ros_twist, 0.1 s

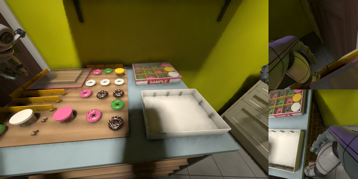R 411 -440 181, -41 68 -61, 81 -4 -59, 39, tips 15 20 124, 21 74 125, 4 74 125, -12 75 122. L 644 522 90, 20 -1 -98, -5 -100 0, 21, tips 16 -31 123, 21 -66 125, 4 -68 125, -12 -67 122. Base. Camera 222 -6 320, 76 -5 -65, -7 -100 0

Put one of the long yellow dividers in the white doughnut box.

right_twist: {linear: {x: 0.000, y: 0.000, z: 0.000}, angular: {x: 0.00, y: 0.00, z: 0.00}}
right_gripper: {position: 0.039}
right_thumb: {thumb_x: 0.000, thumb_y: 0.000, thumb_z: 0.000}
right_index: {index_x: 0.000, index_y: 0.000, index_z: 0.000}
right_middle: {middle_x: 0.000, middle_y: 0.000, middle_z: 0.000}
right_ring: {ring_x: 0.000, ring_y: 0.000, ring_z: 0.000}
left_twist: {linear: {x: 0.027, y: 0.033, z: -0.035}, angular: {x: 0.00, y: -0.01, z: 0.11}}
left_gripper: {position: 0.012}
left_thumb: {thumb_x: 0.012, thumb_y: -0.113, thumb_z: -0.035}
left_index: {index_x: 0.000, index_y: 0.070, index_z: -0.023}
left_middle: {middle_x: 0.000, middle_y: 0.034, middle_z: -0.013}
left_ring: {ring_x: 0.000, ring_y: 0.000, ring_z: 0.000}
cmd_vel: {linear: {x: 0.000, y: 0.000}, angular: {z: 0.00}}
